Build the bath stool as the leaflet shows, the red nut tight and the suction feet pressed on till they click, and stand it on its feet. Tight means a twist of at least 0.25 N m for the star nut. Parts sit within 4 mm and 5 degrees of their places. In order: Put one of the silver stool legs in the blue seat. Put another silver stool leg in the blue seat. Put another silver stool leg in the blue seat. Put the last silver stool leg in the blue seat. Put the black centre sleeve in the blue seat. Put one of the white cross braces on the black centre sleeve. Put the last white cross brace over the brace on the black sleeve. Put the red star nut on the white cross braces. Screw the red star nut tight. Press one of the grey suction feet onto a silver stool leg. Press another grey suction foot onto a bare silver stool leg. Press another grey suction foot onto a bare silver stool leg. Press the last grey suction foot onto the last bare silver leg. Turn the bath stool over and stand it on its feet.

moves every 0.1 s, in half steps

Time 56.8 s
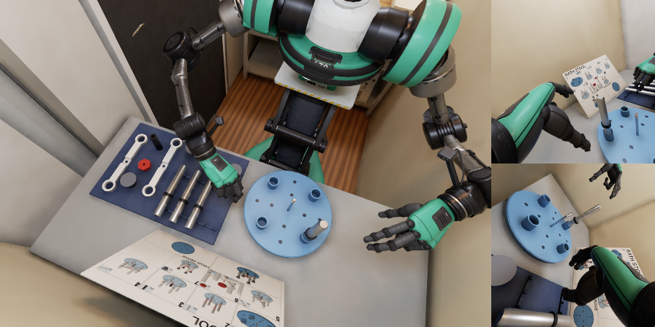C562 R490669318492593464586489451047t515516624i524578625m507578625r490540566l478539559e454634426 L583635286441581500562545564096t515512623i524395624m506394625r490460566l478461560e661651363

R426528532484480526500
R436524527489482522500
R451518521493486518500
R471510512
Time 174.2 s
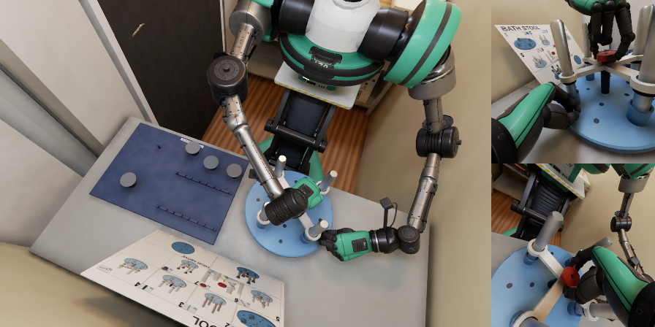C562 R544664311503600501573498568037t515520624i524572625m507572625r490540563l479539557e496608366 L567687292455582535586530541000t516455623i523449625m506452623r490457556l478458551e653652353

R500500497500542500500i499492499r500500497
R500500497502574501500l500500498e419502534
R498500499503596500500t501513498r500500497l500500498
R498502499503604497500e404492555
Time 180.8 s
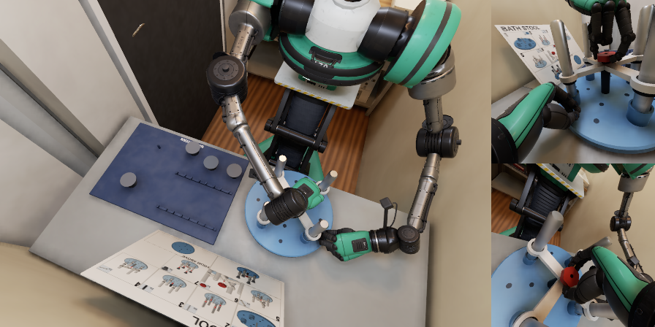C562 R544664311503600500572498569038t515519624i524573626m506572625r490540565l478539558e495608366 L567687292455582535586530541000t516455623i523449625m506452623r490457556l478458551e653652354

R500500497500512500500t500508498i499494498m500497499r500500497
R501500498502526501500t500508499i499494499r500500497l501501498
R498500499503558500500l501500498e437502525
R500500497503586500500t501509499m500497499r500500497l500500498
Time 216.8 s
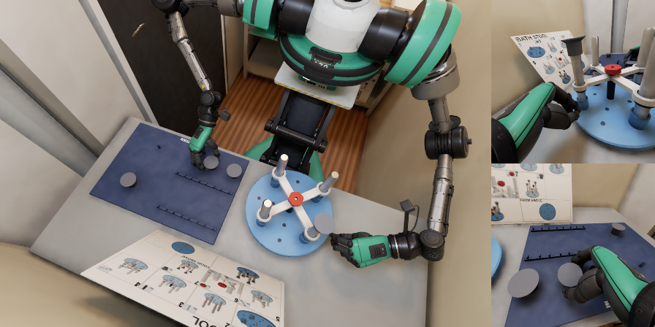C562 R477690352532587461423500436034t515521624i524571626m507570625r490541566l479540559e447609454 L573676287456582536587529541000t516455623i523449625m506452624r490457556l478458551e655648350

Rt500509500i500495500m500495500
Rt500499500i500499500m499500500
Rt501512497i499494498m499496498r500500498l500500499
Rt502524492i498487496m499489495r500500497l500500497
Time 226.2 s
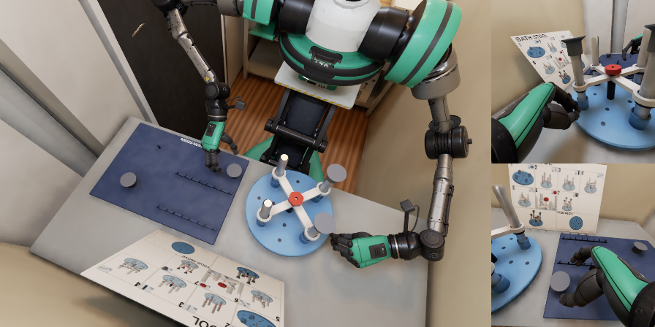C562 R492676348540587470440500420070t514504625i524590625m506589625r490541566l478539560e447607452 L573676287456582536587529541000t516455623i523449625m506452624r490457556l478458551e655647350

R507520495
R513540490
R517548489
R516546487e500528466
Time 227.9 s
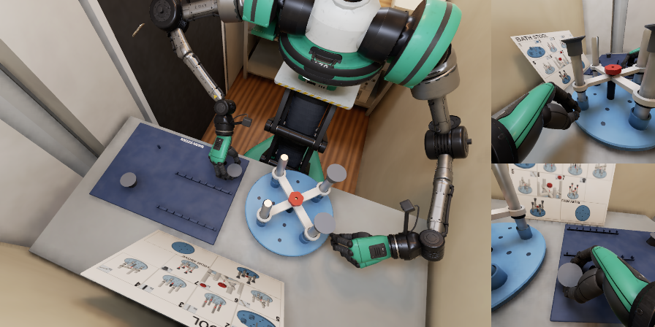C562 R497691344540587470440500420030t515522624i524568625m506567625r490541566l478539560e447616442 L573676287456582536587529541000t516455623i523449625m506452624r490457556l478458551e655648350

Rt500503499m500499499
Rt501515496i499489497m500493497r500500498l501500498
Rt503527491i498483495m500487495r500500497
Rt504531489i497483494m499486494l501501497
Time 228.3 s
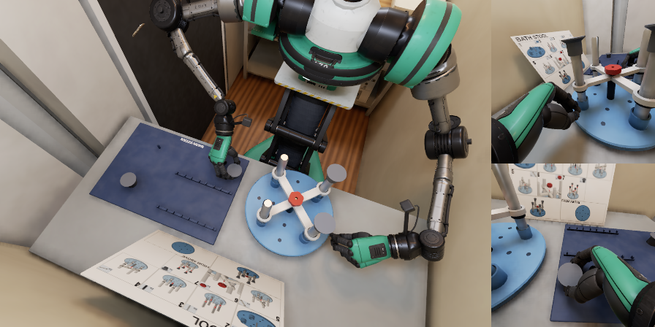C562 R497691344540587470440500420027t515524624i524566625m506565624r490541564l479539558e447616442 L573676287456582536587529541000t516455623i523449625m506452624r490457556l478458551e655648350

R500496500t504532488i497482494m499485494r500500497
R500478500t504531489r500500497l501500498
R500456500t504531489l500500498
R500444500r500500497l500500498
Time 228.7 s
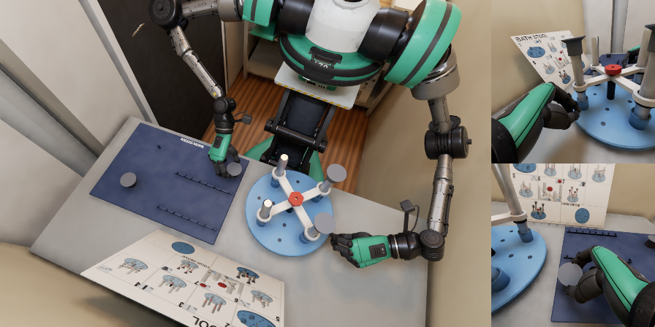C562 R497686344540587470440500420026t515525624i524566625m506565624r490540561l479540555e446614444 L573676287456582536587529541000t516455623i523449625m506452624r490457556l478458551e655648350

R501440498500498500500
R506428484503488500500r500501497l500501498
R513416469505476497500
R520412451505472497500
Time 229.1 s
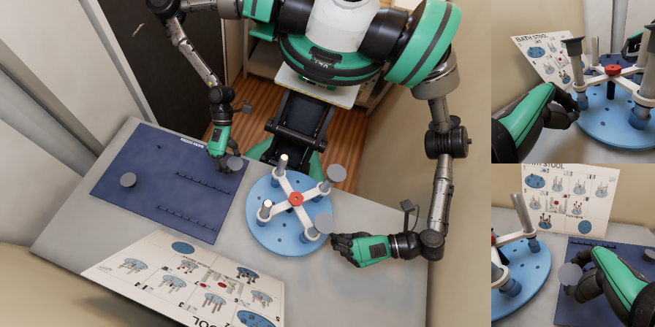C562 R498671341543587475447502415026t515525624i524566625m506565624r490541558l478541553e445609444 L573676287456582536587529541000t516455623i523449625m506452624r490457556l478458551e655648350

R527412439505472497500r500501498l500501498
R534416432504472498500e495484428
R537418429503474497500e502480418
R538422427501476498500e507482414
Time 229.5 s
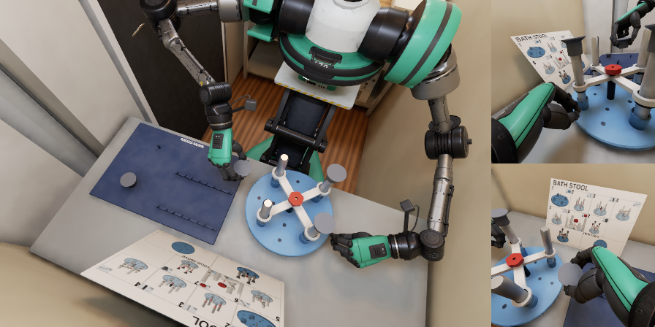C562 R505653327548587487465506407026t515525624i524566625m506565624r490542556l478542551e445606429 L573676287456582536587529541000t516455623i523449625m506452624r490457556l478458551e655647350

R541424427500478497500e513484414
R541424427498480499500
R541426427497480500500
R541432427494480500500
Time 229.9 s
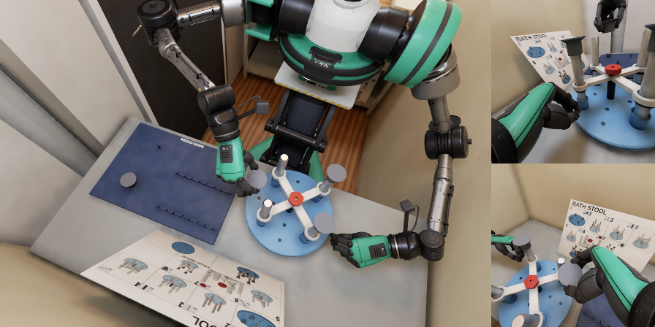C562 R513637312550586495481505402026t515525624i524566625m506565624r490542556l478542551e448602411 L573676287456582536587529541000t516455623i523449625m506452624r490457556l478458551e655647350

R540446431493482502500
R527482455493490502500
R512518479493496502500
R502524494
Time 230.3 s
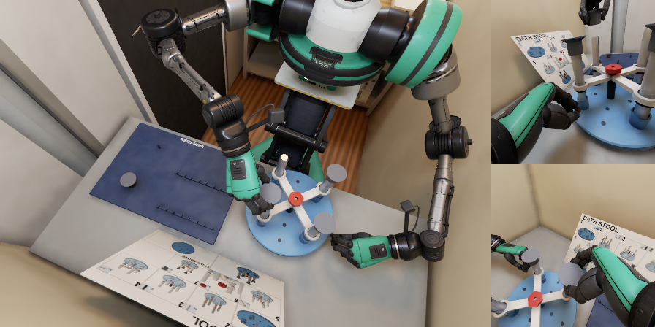C562 R519633301549587496490501401026t515525624i524566625m506565624r490542556l478542551e453602400 L573676287456582536587529541000t516455623i523449625m506452624r490457556l478458551e655647350

hold
hold
hold
hold
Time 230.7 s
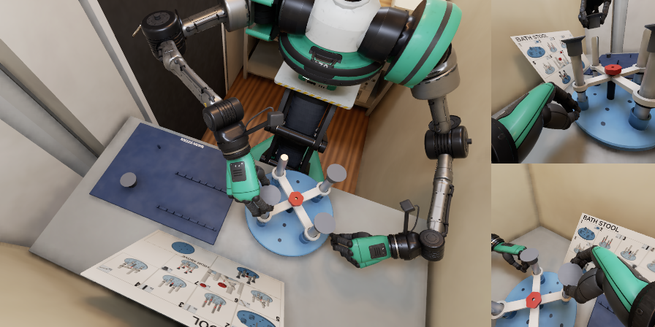C562 R519634301549587495490500401026t515525624i524566625m506565624r490542556l478542551e453603400 L573676287456582536587529541000t516455623i523449625m506452624r490457556l478458551e655647350

hold
hold
R502514501503500503500
R504528498506500502500
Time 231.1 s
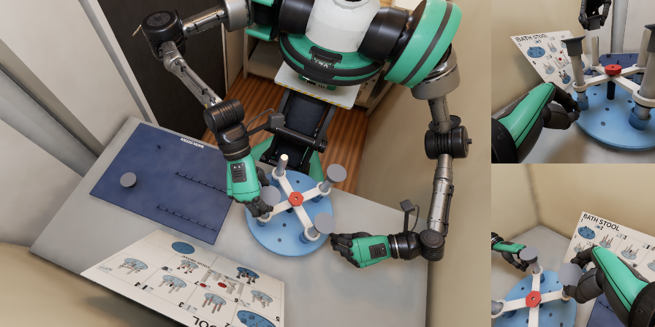C562 R520636301549587496490502401026t515525624i524566625m506565624r490542556l478542551e453603400 L573676287456582536587529541000t516455623i523449625m506452624r490457556l478458551e655647350

R504532498
R503528500502500501500e501502498
R502526501
R500524500
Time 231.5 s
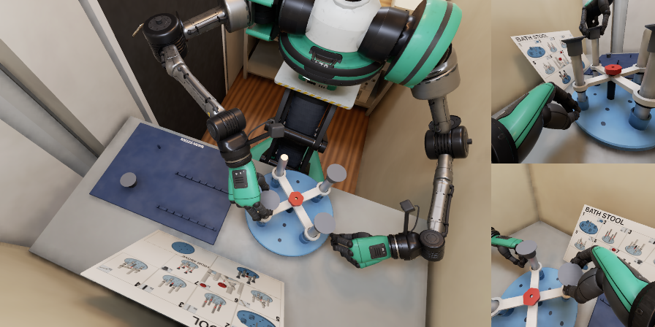C562 R520642301548588498490503401026t515525624i524566625m506565624r490542556l478542551e454604399 L573676287456582536587529541000t516455623i523449625m506452624r490457556l478458551e655647350

R500522500
R500520500
R500518500
R500514500
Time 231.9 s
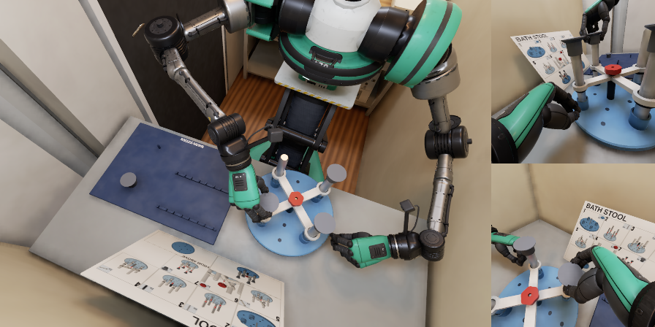C562 R520646301548588497490502401026t515524624i524566625m506565624r490542556l478542551e454606399 L573676287456582536587529541000t516455623i523449625m506452624r490457556l478458551e655647350

hold
hold
R500504500
R500498500
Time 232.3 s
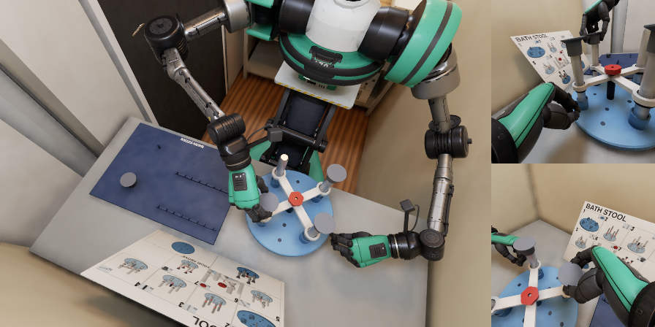C562 R520646301548588497490502401026t515524624i524566625m506565624r490542556l478542551e454606400 L573676287456582536587529541000t516455623i523449625m506452624r490457556l478458551e655647350

R500494500
R500490500
hold
R500490500
hold
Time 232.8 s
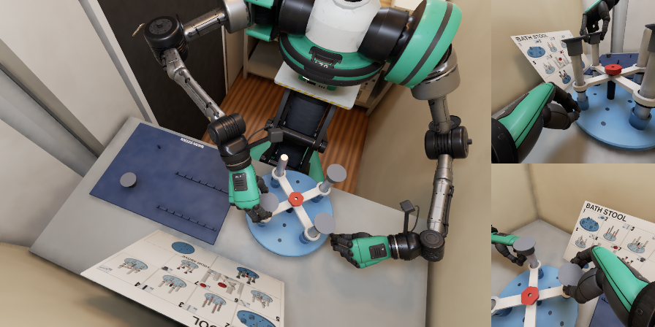C562 R520645301548588497489503401026t514525624i524566625m506565625r490542556l478542551e454606399 L573676287456582536587529541000t516455623i523449625m506452624r490457556l478458551e655647350

hold
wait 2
R499494502t503524493i498486496m500489496r500501500
R499496502t501508498i499495499m500496499
R497496503t500499500i500501500m500501500r500499500
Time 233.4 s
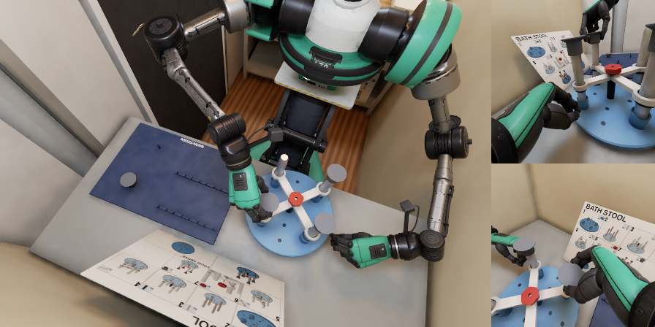C562 R520645301548588497489502401027t514524624i524567625m506565625r490543556l478542551e454606399 L573676287456582536587529541000t516455623i523449625m506452624r490457556l478458551e655647350

Rt500499500i500501500r500499500
R499494502t501499500i500502500m500502500
R497490500t501499500i500502500m500502500
R487476502t501496500i500505500m500507500r500500501l500499501
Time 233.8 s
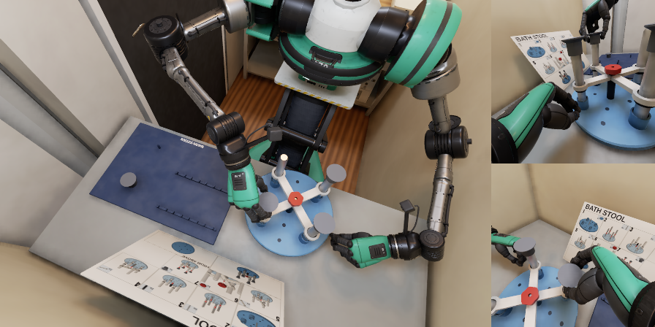C562 R519644301548588497490503401033t513520624i524570625m506567625r490542556l478542551e454606399 L573676287456582536587529541000t516455623i523449625m506452624r490457556l478458551e655647350

R475458505t502490500i500511500m500513500r500498503l501498503
R457444508501508498500t503484500i500517499m500517500r500499506l501498505
R439444514501516498500t503482499i499518498m501516500r500499504l500499503
R423470524500522497500t501492500i500509500r500500503l500500502e475482552
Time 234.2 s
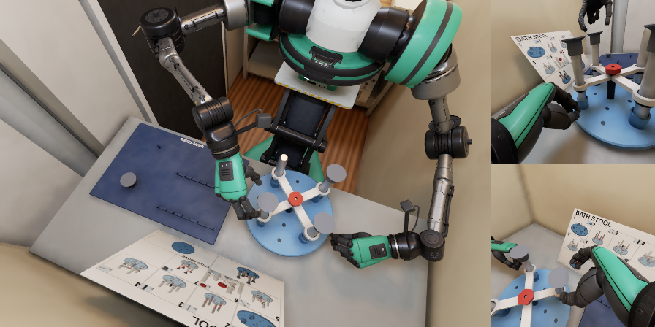C562 R511634302549587495484503401067t516504624i524589625m506585625r491540561l479539555e451602404 L573676287456582536587529541000t516455623i523449625m506452624r490457556l478458551e655647350

R408500532501526496500t500499500i500501500r499501504l500500502e472492568
R402524535501528496500t499504501i500497501m500501500e475504573
R405536535500528497500e481508573
R408542535501526498500r500500502l500500502
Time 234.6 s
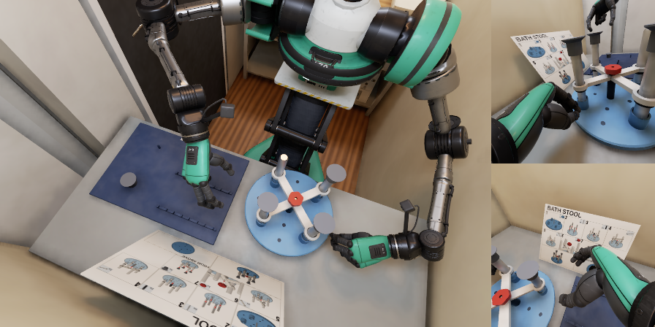C562 R491637309549586484464503407070t515504624i524590625m506589625r490541565l478539557e446602420 L573676287456582536587529541000t516455623i523449625m506452624r490457556l478458551e655647350

R411544535501524498500
R411546535500524500500
R411546535500524500500l501500501
R411546535500524500500
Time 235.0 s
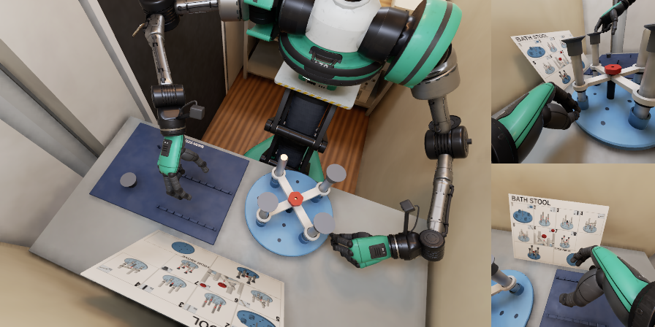C562 R472647316546586476448504415070t515505625i523589625m506589625r490541566l478539559e444603433 L573676287456582536587529541000t516455623i523449625m506452624r490457556l478458551e655647350

R412546536500526500500
R412546536500526500500
R412546536502526501500
R411546535502526501500
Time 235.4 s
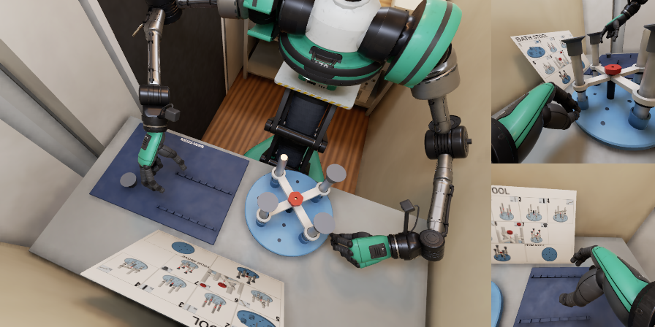C562 R452657324540586468433504426070t515504625i523589625m506589625r490541566l479539559e445604443 L573676287456582536587529541000t516455623i523449625m506452624r490457556l478458551e655647350

R412546533500526500500
R411544535500528500500
R412542536500528503500
R412540536500528503500
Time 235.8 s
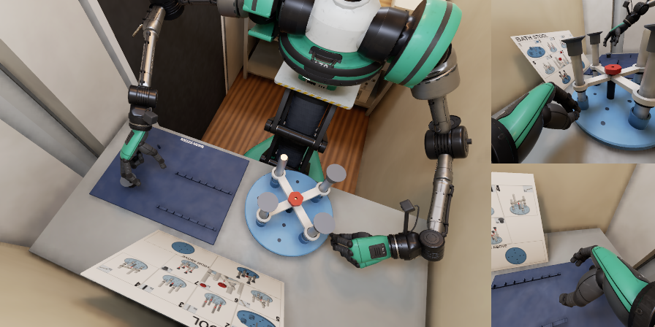C562 R433666331533586461419504441070t515504625i523589625m506589625r490541566l479539559e445604448 L573676287456582536587529541000t516455623i523449625m506452624r490457556l478458551e655647350

R411540535500530503500
R411538535500532503500
R418534533499530504500e500500500
R433526527499526504500
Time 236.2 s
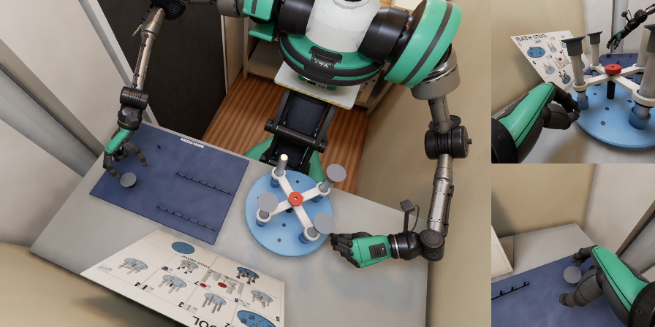C562 R414675339522586455408502460070t515504625i523589625m506589625r490541566l479539559e446605449 L573676287456582536587529541000t516455623i523449625m506452624r490457556l478458551e655647350

R452516520499522504500
R475510511
hold
hold
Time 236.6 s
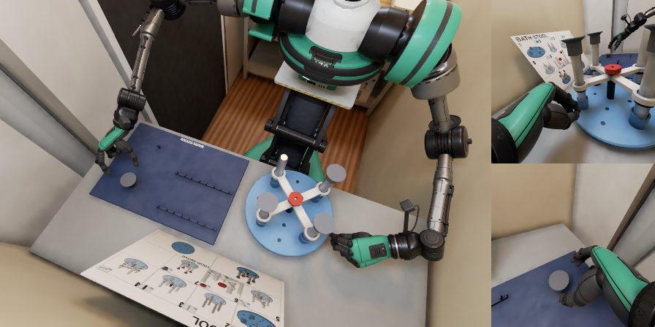C562 R407677341516587452405500469070t515504625i523589625m506589625r490541566l479539559e446605449 L573676287456582536587529541000t516455623i523449625m506452624r490457556l478458551e655647350

hold
hold
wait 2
R505518488500502500500
R510536479
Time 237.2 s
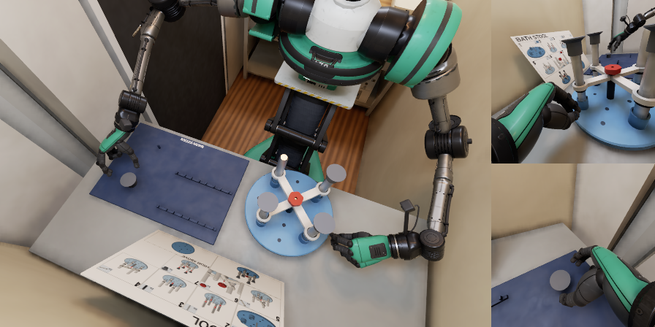C562 R408680340515587452405500470070t515504625i523589625m506589625r490541566l479539559e446606448 L573676287456582536587529541000t516455623i523449625m506452624r490457556l478458551e655647350

R509544476
R505542481
R506540484
R506534487
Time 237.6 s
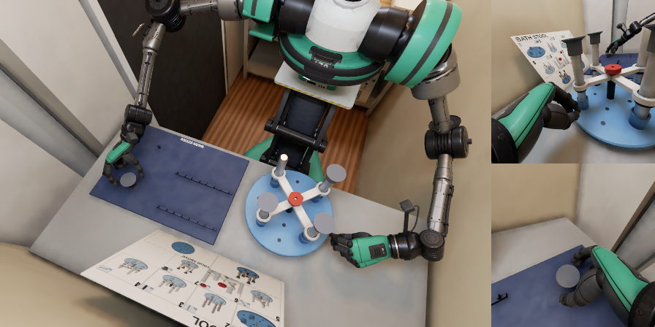C562 R409689336515587452405500470070t515504625i523589625m506589625r490541566l479539559e446611442 L573676287456582536587529541000t516455623i523449625m506452624r490457556l478458551e655647350

R504520493
hold
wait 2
R500500500t500504500i500495500m500494500
Rt500510500i500489500m500489500
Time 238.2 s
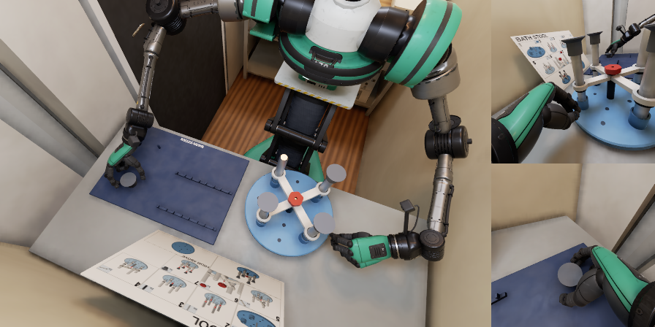C562 R409690335515587452405500470068t515505625i523588625m506588625r490541566l479539559e446612440 L573676287456582536587529541000t516455623i523449625m506452624r490457556l478458551e655647350

Rt500510500i500488500m500488500
Rt500510500i500488500m500488500
Rt500510500i500488500m500488500
Rt500509500i500488500m500488500
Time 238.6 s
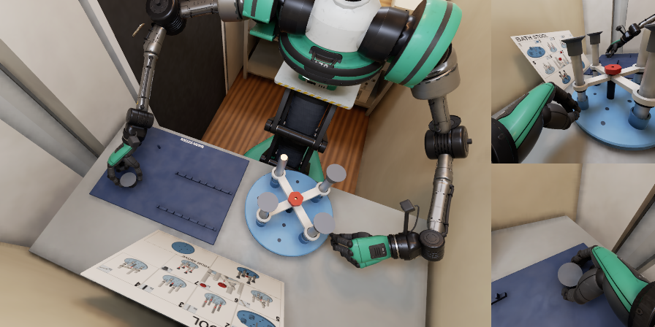C562 R410690335515587452405500470040t515518625i523573626m506572625r490541566l479539559e446612440 L573676287456582536587529541000t516455623i523449625m506452624r490457556l478458551e655647350

Rt500510500i500495500m500495500
Rt500503500
Rt501512497i499494498m500496498r500500499l500500499
Rt502523493i498486496m499489496r500500497l500500497
Rt503532488i498481494m499485493
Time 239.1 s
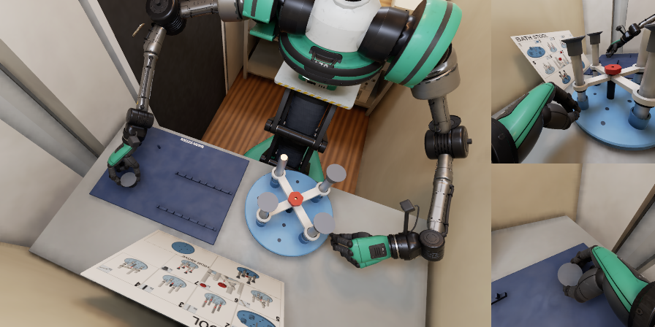C562 R410690335515587452405500470028t515524624i523568625m506566625r490541565l479539558e446612440 L573676287456582536587529541000t516455623i523449625m506452624r490457556l478458551e655647350

Ri498483495r500500497
R500488500t503532489i498482495m500484494r500500497l501501498
R500466500m500485494l501501498
R500448500r500500497l501501498
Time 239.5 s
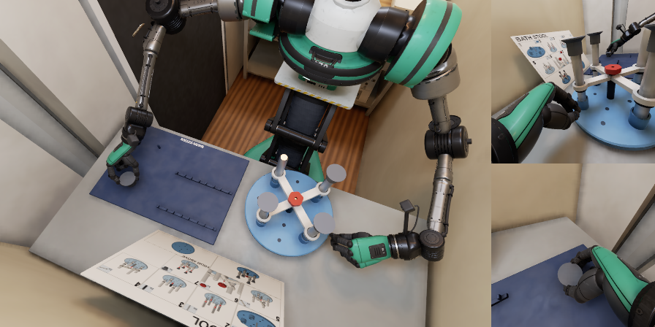C562 R409687335515587452405500470027t515524624i523567625m507565624r490541561l479540555e446611441 L573676287456582536587529541000t516455623i523449625m506452624r490457556l478458551e655647350

R502442501r500500497l500500498
R508436499500492500500
R521422497502478501500r500501497l500500498
R544418495503470500500
